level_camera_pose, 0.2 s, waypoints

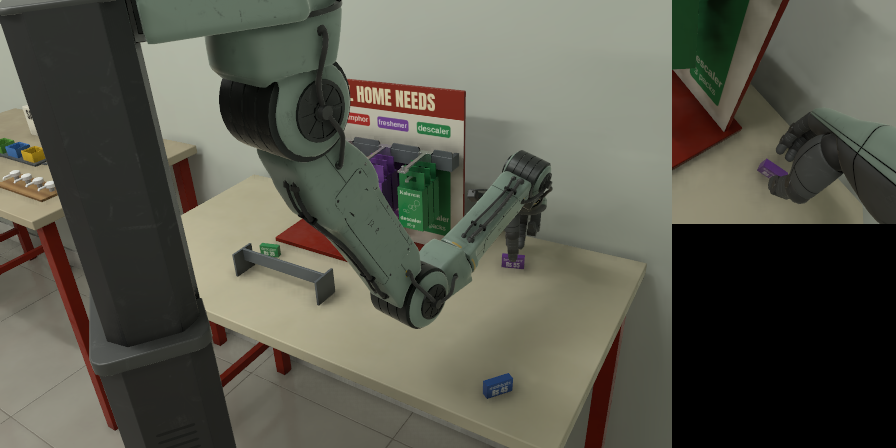R 327 712 1159, -1 100 0, 32 0 95, 35, tips 20 28 149, 31 83 150, 8 82 150, -13 49 80. Base. Camera 1522, -4 47 88, 100 9 0
R582678540499600500532500595035t500500500i500500500m500500500r500500500 B500500500

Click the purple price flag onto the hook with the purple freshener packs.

R582679540499600500532500595030t500504499i499497500m500497499r500500499
